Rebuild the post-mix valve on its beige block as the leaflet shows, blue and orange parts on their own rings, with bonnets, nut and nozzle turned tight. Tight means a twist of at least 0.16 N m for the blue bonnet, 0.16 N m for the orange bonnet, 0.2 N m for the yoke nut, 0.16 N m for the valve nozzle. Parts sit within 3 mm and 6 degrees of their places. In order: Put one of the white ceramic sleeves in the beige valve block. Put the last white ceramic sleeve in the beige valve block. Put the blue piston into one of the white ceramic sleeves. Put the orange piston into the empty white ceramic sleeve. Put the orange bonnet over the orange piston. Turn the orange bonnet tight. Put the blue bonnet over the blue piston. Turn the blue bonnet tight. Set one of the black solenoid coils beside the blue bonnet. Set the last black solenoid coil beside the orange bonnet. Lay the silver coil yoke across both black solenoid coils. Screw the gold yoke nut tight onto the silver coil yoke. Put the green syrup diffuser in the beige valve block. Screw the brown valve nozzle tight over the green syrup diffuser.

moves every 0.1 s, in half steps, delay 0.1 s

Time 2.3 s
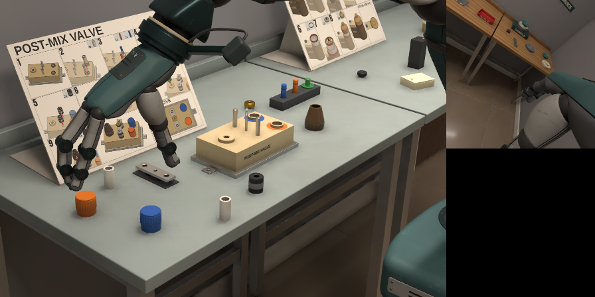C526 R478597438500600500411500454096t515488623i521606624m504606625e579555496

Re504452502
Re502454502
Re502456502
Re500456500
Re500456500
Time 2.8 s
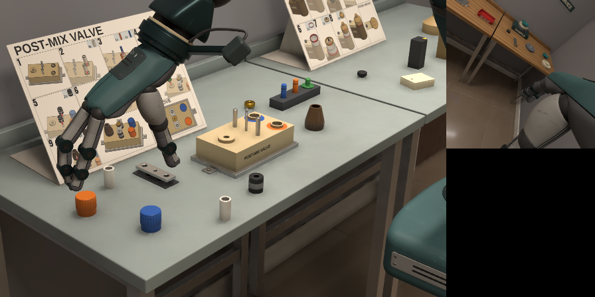C526 R478597438500600500411500454096t515488623i521606624m504606625e580546496

Re498456500
Re498458498
Re498458498
Re496458498
Re496458498
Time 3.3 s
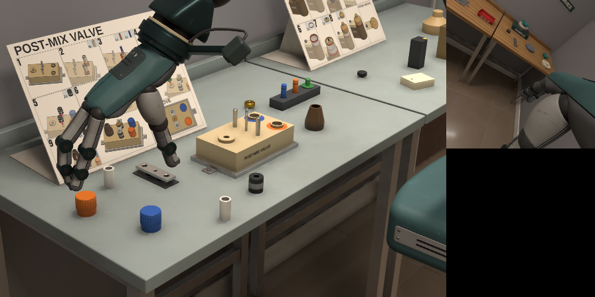C526 R478597438500600500411500454096t515488623i521606624m504606625e579533495

Re494458496
Re494458496
Re492460496
Re492462496
Re492462496
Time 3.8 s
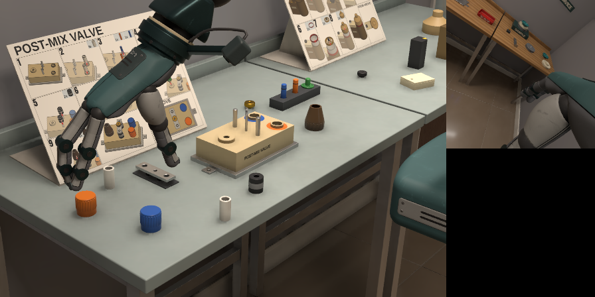C526 R478597438500600500411500454096t515488623i521606624m504606625e578524495

Re492462494
Re490462494
Re490462494
Re488464495
Re488464495
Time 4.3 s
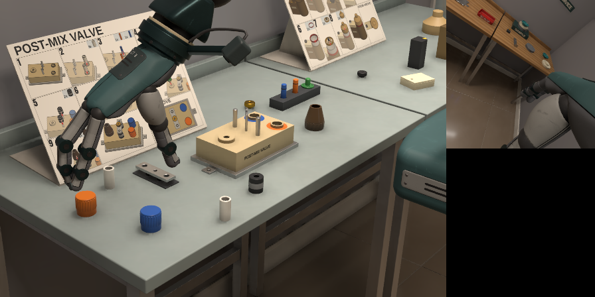C526 R478597438500600500411500454096t515488623i521606624m504606625e575514493

Re488464495
Re488464493
Re486466493
Re486466493
Re486468493
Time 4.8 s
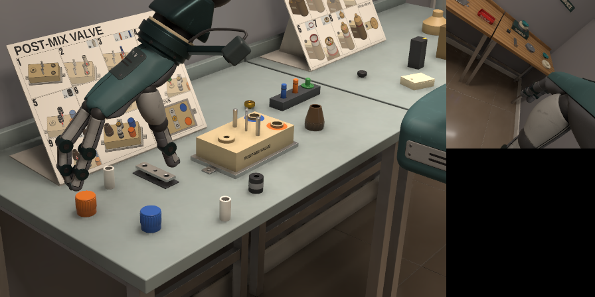C526 R478597438500600500411500454096t515488623i521606624m504606625e571504491

Re488472495
Re490476494
Re490480494
Re492480496
R500498502e492482496
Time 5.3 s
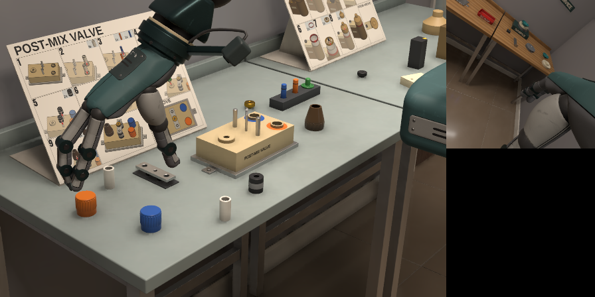C526 R478597438500600500411500454096t515488623i521606624m504606625e568499490

Re492484496
Re494486496
R502498500e494488496
Re496488496
hold
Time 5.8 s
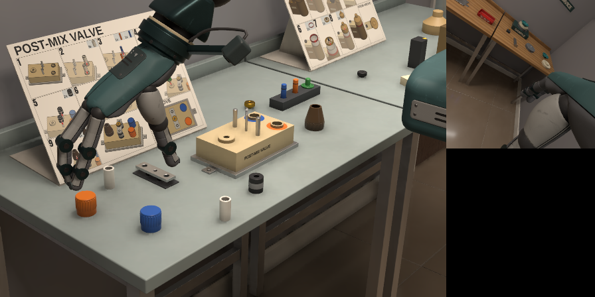C526 R478597438500600500411500454096t515488623i521606624m504606625e566494488

Re496494498
hold
hold
hold
hold
R500496500e498494500
